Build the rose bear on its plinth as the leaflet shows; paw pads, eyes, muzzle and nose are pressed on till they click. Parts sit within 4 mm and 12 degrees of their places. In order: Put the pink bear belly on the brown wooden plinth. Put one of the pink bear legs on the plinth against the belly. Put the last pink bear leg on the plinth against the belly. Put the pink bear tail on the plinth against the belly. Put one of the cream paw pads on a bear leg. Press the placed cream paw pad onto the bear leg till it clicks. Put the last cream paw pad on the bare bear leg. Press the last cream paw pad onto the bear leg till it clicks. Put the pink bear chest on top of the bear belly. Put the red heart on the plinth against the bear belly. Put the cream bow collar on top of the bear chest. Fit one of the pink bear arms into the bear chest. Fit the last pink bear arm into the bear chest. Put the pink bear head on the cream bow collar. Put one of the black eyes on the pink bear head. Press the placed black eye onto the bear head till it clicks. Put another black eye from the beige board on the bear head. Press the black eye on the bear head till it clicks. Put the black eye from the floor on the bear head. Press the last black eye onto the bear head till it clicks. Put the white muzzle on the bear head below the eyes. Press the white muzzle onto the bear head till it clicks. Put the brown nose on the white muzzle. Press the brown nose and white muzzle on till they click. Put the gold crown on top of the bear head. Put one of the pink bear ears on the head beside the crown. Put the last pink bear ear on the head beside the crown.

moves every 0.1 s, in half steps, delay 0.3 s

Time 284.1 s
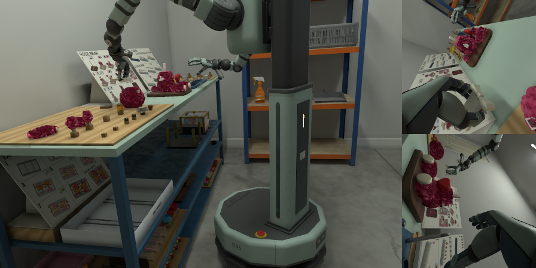C516 R487532713410537523457433440081t513489603i518589604m503589605r489590602e580492690 L408527602476597505478500402035t513485604i520438605m505438605r492466548e455434547

L553474574500502500500
L554478576
L554482576
L553486574
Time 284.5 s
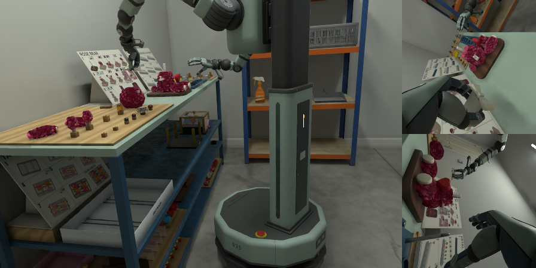C516 R487532713410537523457433440081t513489603i518589604m503590605r489590602e580492690 L419519618476597505478500402035t513485604i520438605m505438605r492465547e461427555

L553486574
L555484574
L556482576
L554482576
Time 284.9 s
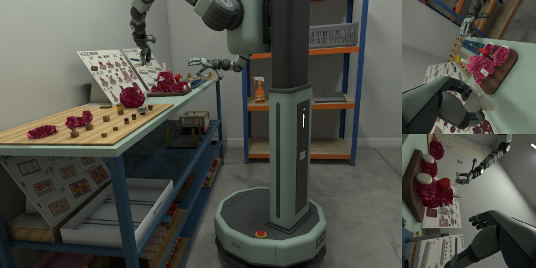C516 R487532713410537523457433440081t513489603i518589604m503590605r489590602e580492690 L431515635476597505478499403035t513485604i520438605m505438605r492464547e467424566

L552482577
L552482577
L551486573
L543494558
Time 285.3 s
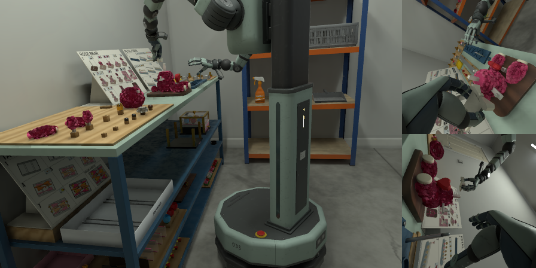C516 R487532713410537523457433440081t513489603i518589604m503589605r489590602e580492690 L442511653476597505478499403035t513485604i520438605m505438605r492464547e474424576

L533502538
L516512519
L505520505
L502522500e490518508
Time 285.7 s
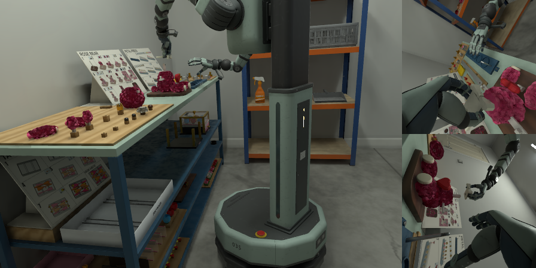C516 R487532713410537523457433440081t513489603i518589604m503589605r489590602e580492690 L453509669476597505478499403035t513485604i520438605m505438605r492464547e481426586

L502518498e489516506
L499508496e495510503
Le497508503
hold
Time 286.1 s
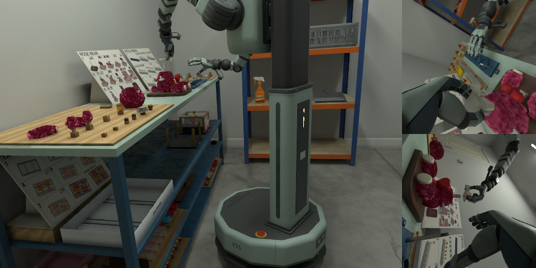C516 R487532713410537523457433440081t513489603i518589604m503590605r489590602e580491690 L455513672476597505478499403035t513485604i520438605m505438605r492464547e481429589

hold
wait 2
L499500496
L499500494
hold
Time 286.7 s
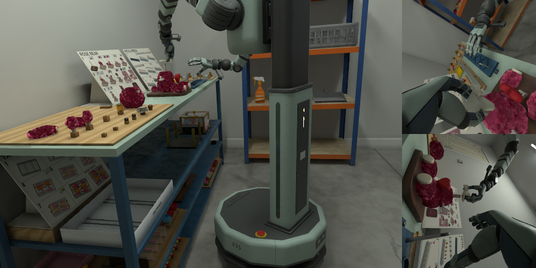C516 R487532713410537523457433440081t513489603i518589604m503589605r489590602e581491690 L455514672476597505478500403035t513485604i520438605m505438605r492464547e480430589

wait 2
L502502500502502500500
L502506502502502498500
L502510500
L502508498
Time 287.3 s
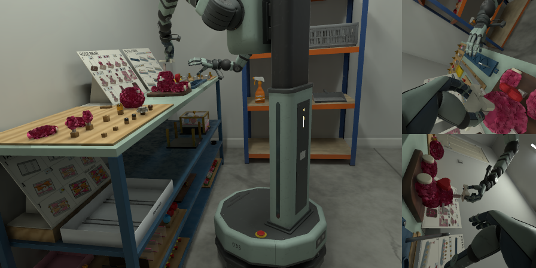C516 R487532713410537523457433440081t513489603i518589604m503589605r489590602e580492690 L455514672476597505478500403035t513485604i520438605m505438605r492464547e480430589

L502504498
hold
hold
L499500496502500500500
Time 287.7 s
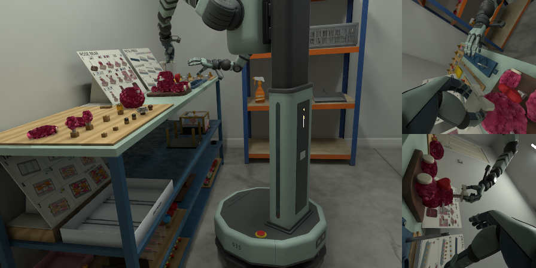C516 R487532713410537523457433440081t513489603i518589604m503589605r489590602e580492690 L455516673477597506477500403035t513485604i520438605m505438605r492464547e479431590

L499502496
L499506496
L500506498
L500508498
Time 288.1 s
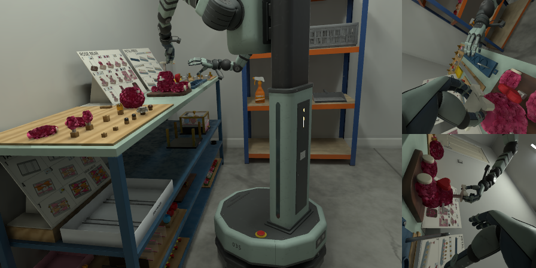C516 R487532713410537523457433440081t513489603i518589604m503589605r489590602e580492690 L455517673477597506477501403035t513485604i520438605m505438605r492464547e479432590

L499510496
L501512496
L501514496
L501516496
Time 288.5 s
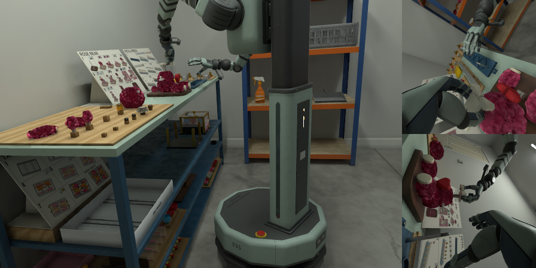C516 R487532713410537523457433440081t513489603i518589604m503589605r489590602e580492690 L455519673478597506477501403035t513485604i520438605m505438605r492464547e478433590

L500516498
L502516498
L501516496
L501514496
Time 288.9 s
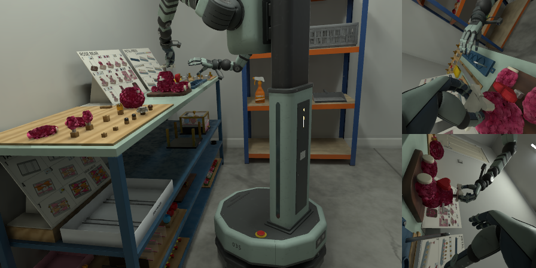C516 R487532713410537523457433440081t513489603i518589604m503590605r489590602e580492690 L455522673478597506477501403035t513485604i520438605m505438605r492464547e478434591

L500510498
L500504498
hold
hold
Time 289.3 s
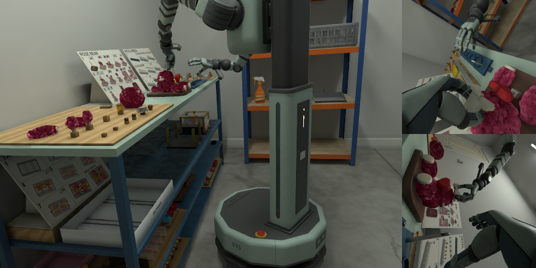C516 R487532713410537523457433440081t513489603i518589604m503589605r489590602e580492690 L455526673478597506477501403035t513485604i520438605m505438605r492464547e477437592

L501502496
L501504496
L501504496
L501504496
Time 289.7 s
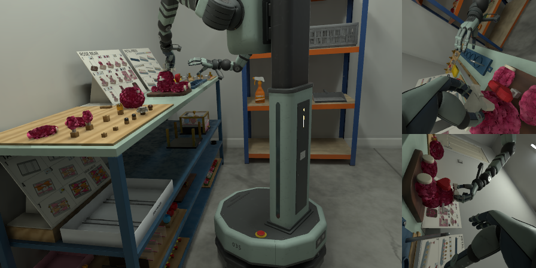C516 R487532713410537523457433440081t513489603i518589604m503589605r489590602e581491690 L455527673477597507477501403035t513485604i520438605m505438605r492464547e477437593

hold
hold
hold
L501504496
hold
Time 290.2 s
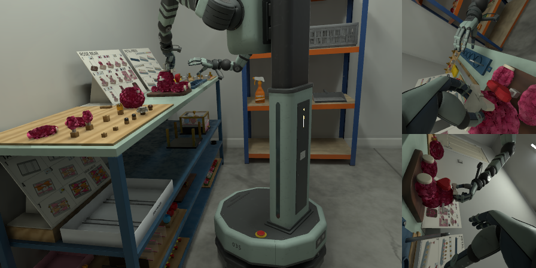C516 R487532713410537523457433440081t513489603i518589604m503589605r489590602e580491690 L455528673477597507477501403035t512485604i520438605m505438605r492464547e477438593

L501502496500500500500
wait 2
Lt500491499i500504499m500504499
Lt500499500i500500501m500501500
Lt500501500i500499500m500499500
hold
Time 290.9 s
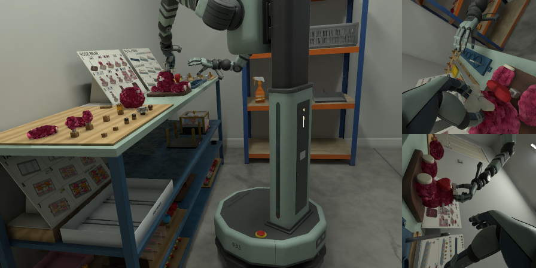C516 R487532713410537523457433440081t513489603i518589604m503589605r489590602e580492690 L455528673477597507477502403035t512486604i520438605m505438605r492464547e477438593

L500502498t501500500i500499499m500499500
Lt501501500i500498500m500498500
Lt501504500i500495500m500494500
Lt500508500i500491500m500488500r500501504
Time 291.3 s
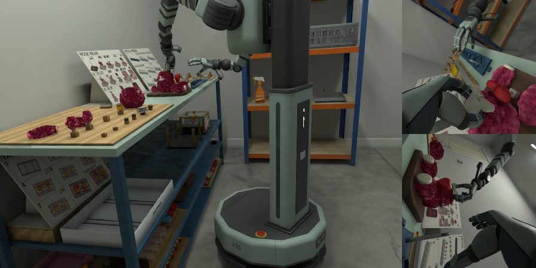C516 R487532713410537523457433440081t513489603i518589604m503590605r489590602e580492690 L455528672477597507477502403038t512488604i520437605m505437605r492464547e477438593

Lt500506500m500488500r500502505
Lt500503500m500494500r500502506
Lm500500501r500501504
Lm500502500r500500503
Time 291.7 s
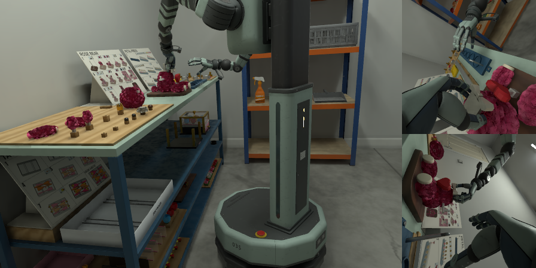C516 R487532713410537523457433440081t513489603i518589604m503589605r489590602e580492690 L455528673477597507477501403050t513493604i520430605m505429605r492465549e477438593

L501494496m500502500r500500502
L503486495
L505474497
L507464496
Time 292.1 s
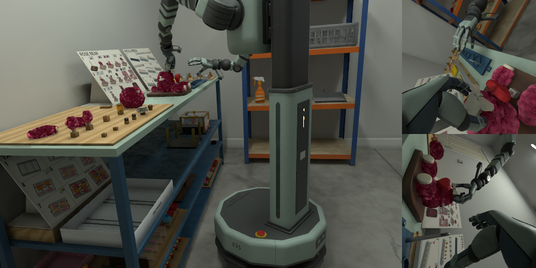C516 R487532713410537523457433440081t513489603i518589604m503589605r489590602e581491690 L455528673477597507477501403055t513494604i520428605m505426605r492466554e477438593

L505460487
L501456475
L488464455500500502500
L472482430
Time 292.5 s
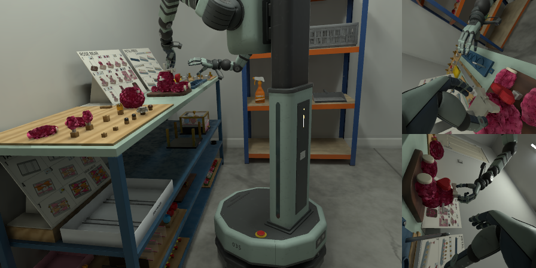C516 R487532713410537523457433440081t513489603i518589604m503589605r489590602e581491690 L456522672477597507477501403054t513494604i520427605m505427605r492466555e478435592

L461492416500500502500
L458494411
L458496409500498502500
L458496409
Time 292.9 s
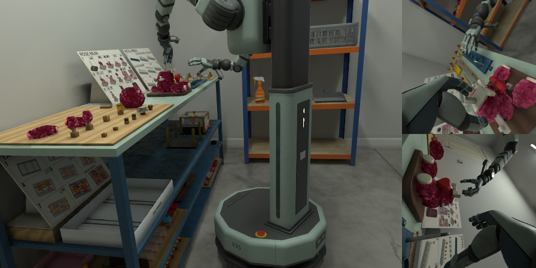C516 R487532713410537523457433440081t513489603i518589604m503589605r489590602e580492690 L453516661476597507477501403054t513494604i520427605m505427605r492466555e478427584

L458498411500500502500
L460500412e473494442
L461500414498500502500e477494442
L463498414
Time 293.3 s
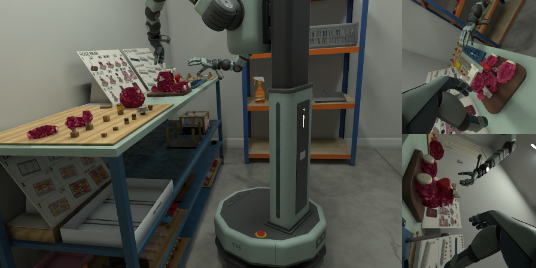C516 R487532713410537523457433440081t513489603i518589604m503589605r489590602e580492690 L443515641475596507478501403054t513494604i520427605m505427605r492466555e473421571

L466500411500500502500
L468502409501498504500
L470502408
L472502410498500502500
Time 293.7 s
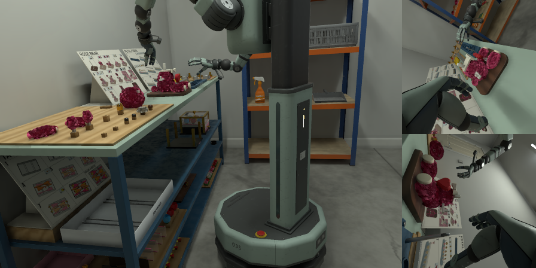C516 R487532713410537523457433440081t513489603i518589604m503589605r489590602e580492690 L435515622473596507477501403054t513494604i520427605m505427605r492466555e469419557

L474502409
L472504410500500502500
L474506409
L476508407498500502500
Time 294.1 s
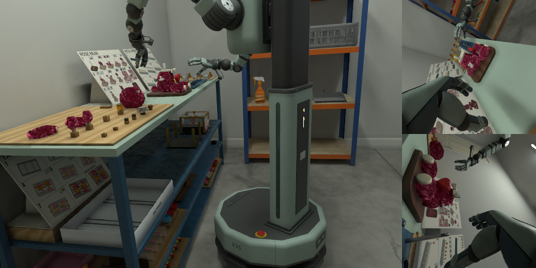C516 R487532713410537523457433440081t513489603i518589604m503589605r489590602e580492690 L428516602471595507478501403054t513494604i520427605m505427605r492466555e467418544

L474506408
L472504410500498502500
L472506410500498502500e497512476
L473510406e491512496
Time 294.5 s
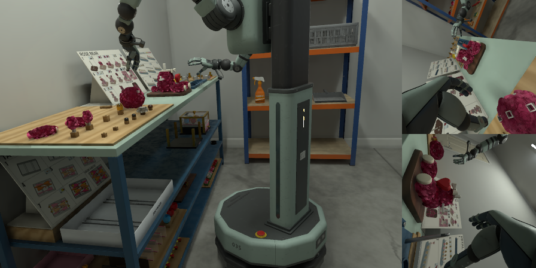C516 R487532713410537523457433440081t513489603i518589604m503589605r489590602e580492690 L422518581470595507478500403054t513494604i520427605m505427605r492466555e467420532

L473512406e483518498
L474514409500500502500e481526486
L476516409
L474516408e482538465
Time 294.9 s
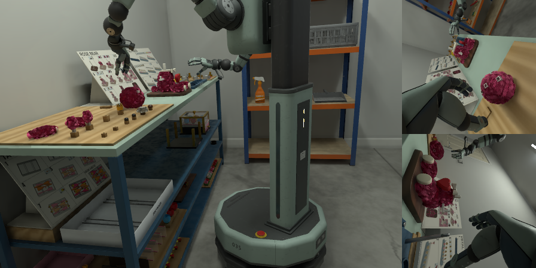C516 R487532713410537523457433440081t513489603i518589604m503589605r489590602e580492690 L416520561469595507478500402054t513494604i520427605m505427605r492466555e467422525

L476514407e481540467
L478514409
L478516411498500502500
L476516411e490556455
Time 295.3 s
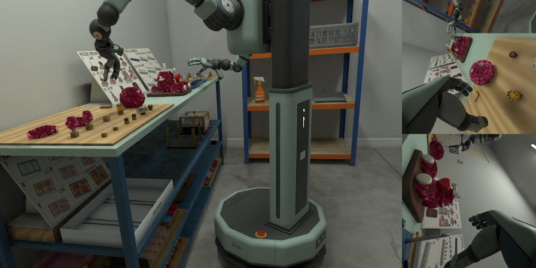C516 R487532713410537523457433440081t513489603i518589604m503590605r489590602e580492690 L410523540468594508478501402054t513494604i520427605m505427605r492466555e463429519

L476514411500498502500e490566455
L478514411e497576447
L478518417e502590444
L474526428e507602447
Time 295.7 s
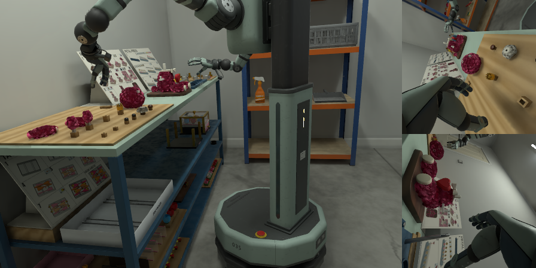C516 R487532713410537523457433440081t513489603i518589604m503589605r489590602e580492690 L404527520467594507478500402054t513494604i520427605m505427605r492466555e461439509

L476534448498500502500e504596462
L479540472
L485540489
L490534500
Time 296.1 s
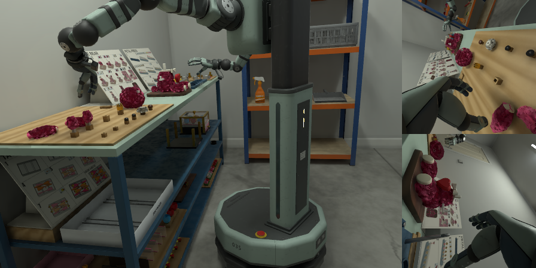C516 R487532713410537523457433440081t513489603i518589604m503589605r489590602e580492690 L399532503467594508479501402054t513494604i520427605m505427605r492466555e462459497

L495524503
L498518502
L500510500
hold
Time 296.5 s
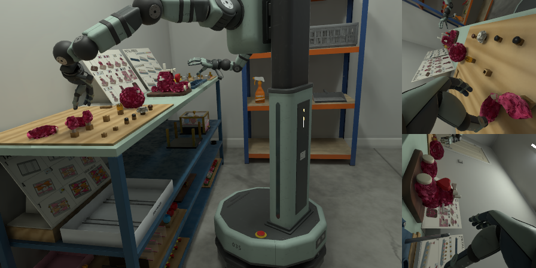C516 R487532713410537523457433440081t513489603i518589604m503589605r489590602e580492690 L395541501466594507479500402054t513494604i520427605m505427605r492466555e462470495

L502498502
hold
hold
hold
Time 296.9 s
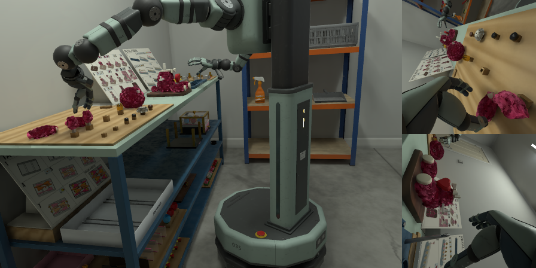C516 R487532713410537523457433440081t513489603i518589604m503589605r489590602e580492690 L395543501466594507479500402054t513494604i520427605m505427605r492466555e462471495

hold
L505496503
hold
hold
hold
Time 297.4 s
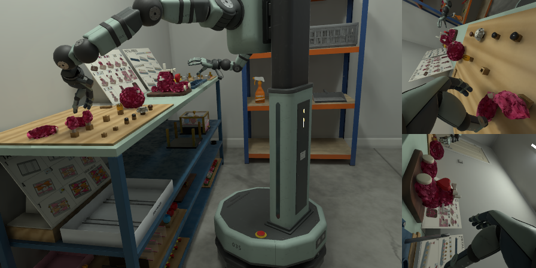C516 R487532713410537523457433440081t513489603i518589604m503589605r489590602e580492690 L395544501466594507479500402054t513494604i520427605m505427605r492466555e462471495

L500504502
L499512504
L497522505
L493526504
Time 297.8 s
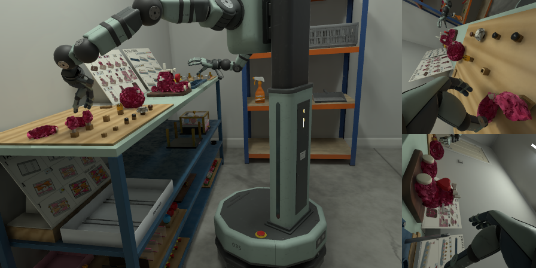C516 R487532713410537523457433440081t513489603i518589604m503589605r489590602e580492690 L395544502466594507479500402054t513494604i520427605m505427605r492466555e462471495

L493526504
L495524503500498500500
L497518503
L498510500500500502500
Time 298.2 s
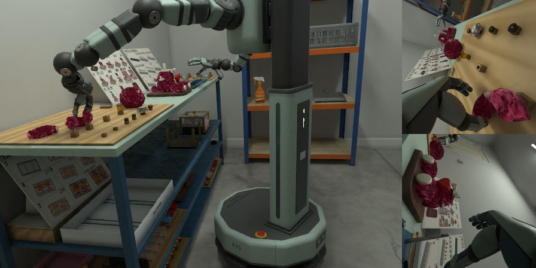C516 R487532713410537523457433440081t513489603i518589604m503590605r489590602e580492690 L393549503466594507479500402054t513494604i520427605m505427605r492466555e462473495

L498508500
L498508500
L500506502
L500504502502500500500
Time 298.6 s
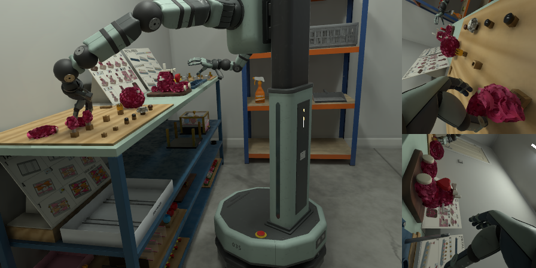C516 R487532713410537523457433440081t513489603i518589604m503589605r489590602e580492690 L392553503466594507479500402054t513494604i520427605m505427605r492466555e461475496

hold
hold
hold
L504496499t500499500i500501500
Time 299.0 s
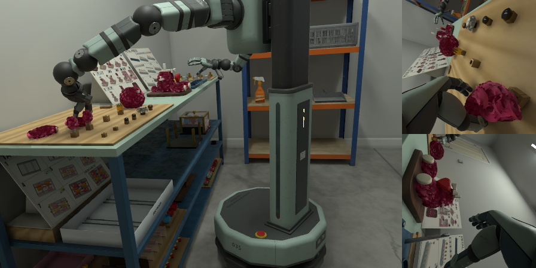C516 R487532713410537523457433440081t513489603i518589604m503589605r489590602e580492690 L391555503466594508479501402054t513494604i520427605m505427605r492466555e461478497

Lt500496500i500505500m500504500
L504498499t500494500i500506500m500505500
Li500506500m500505500
Lt500495500i500505500m500505500
Lt500496500i500505500m500505500
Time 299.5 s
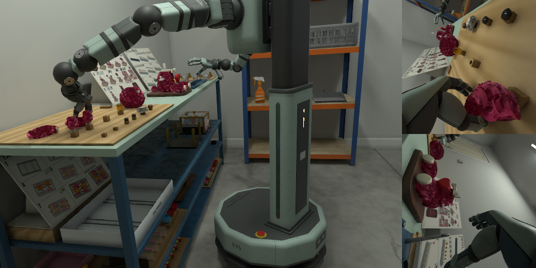C516 R487532713410537523457433440081t513489603i518589604m503589605r489590602e580492690 L391555503466594508479501402053t513493604i520429605m505428605r492466555e461478497

Lt500496500i500505500m500505500
Lt500496500i500504500m500505500
Lt500496500i500504500m500505500
Lt500501500i500499500m500502500
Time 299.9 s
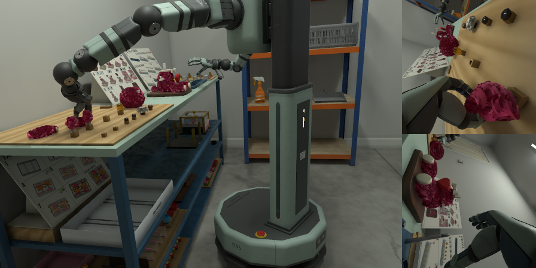C516 R487532713410537523457433440081t513489603i518589604m503589605r489590602e580492690 L391555503466594508479501402040t513487604i520436605m505434605r492466555e461478497

Lt500494499i500502500m500502499
Lt501487498i499505499m500504498r500500498
Lt501481496i499508498m500507497
Lt501483497m500507498r500500497
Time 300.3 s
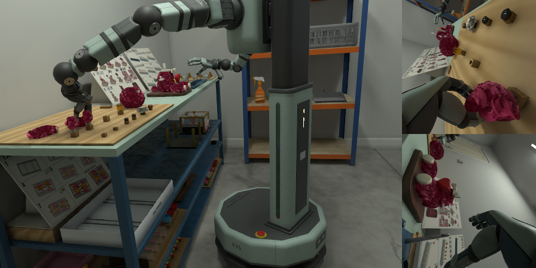C516 R487532713410537523457433440081t513489603i518589604m503589605r489590602e580492690 L391555503466594508479501402036t513487605i520438605m505438605r492466555e461478497

Lt501483496i499509498m500509498
Lr500500498
Lr500500498
Lm500508498r500500498
hold
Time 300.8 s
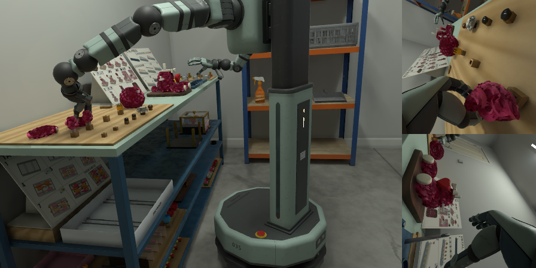C516 R487532713410537523457433440081t513489603i518589604m503590605r489590602e580492690 L391555503466594508479501402032t513484604i520439605m505438605r492466552e461478497

Lr500500498
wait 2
L502488500r500499499
L504482499
L504478501
L506478501e503480493
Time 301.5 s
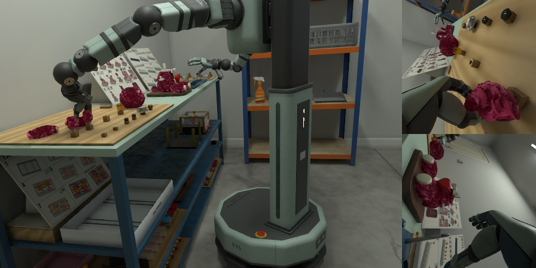C516 R487532713410537523457433440081t513489603i518589604m503589605r489590602e580492690 L391555503466594508479501402032t513484604i519439605m505439605r492466549e461478497

L506478501r500499499
L508474498
L509466502
L512456508
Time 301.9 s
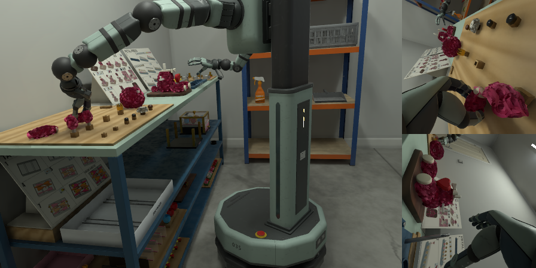C516 R487532713410537523457433440081t513489603i518589604m503590605r489590602e580492690 L391551503466594508479501402032t513484604i519439605m505438605r492465548e461475496

L516452517
L523454540e490442519
L530458561e483418536
L535466574e481412553
